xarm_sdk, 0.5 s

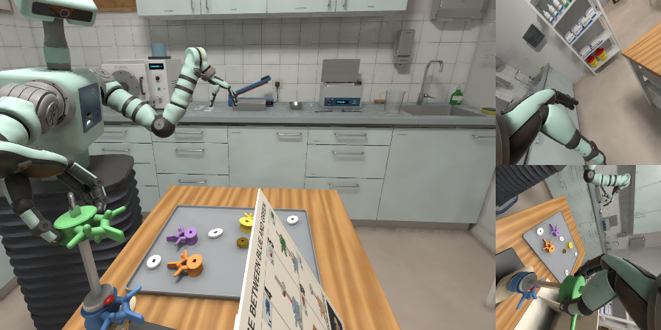R 267 -665 1118, 44 -25 -86, 49 87 0, 43, tips 13 11 105, 17 66 105, 4 66 105. L 535 167 1108, 0 0 -100, -100 0 0, 81, tips 13 10 103, 18 -89 104, 3 -90 105. Base. Camera 417 -988 1305, 17 91 -37, 98 -19 -1
right.set_servo_cartesian([266.8, -664.9, 1118.3, -179.7, 30.3, 150.9])
right.set_gripper_position(452)
right.move_thumb(13.2, 10.9, 104.7)
right.move_index(17.4, 66.4, 105.4)
right.move_middle(3.8, 66.3, 105.4)
left.set_servo_cartesian([535.3, 167.0, 1108.3, 179.9, 0.1, -90.0])
left.set_gripper_position(850)
left.move_thumb(12.8, 10.3, 103.3)
left.move_index(17.8, -89.0, 104.3)
left.move_middle(3.4, -89.5, 105.2)
base.move(0.0, 0.0, 0.0)

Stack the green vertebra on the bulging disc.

right.set_servo_cartesian([265.9, -665.4, 1104.1, -179.7, 30.3, 150.8])
right.set_gripper_position(296)
right.move_thumb(13.9, 24.2, 102.5)
right.move_index(17.0, 56.8, 103.9)
right.move_middle(3.5, 60.8, 104.1)
left.set_servo_cartesian([535.2, 166.5, 1108.5, 179.9, 0.1, -90.0])
base.move(0.1, 0.1, 0.0)
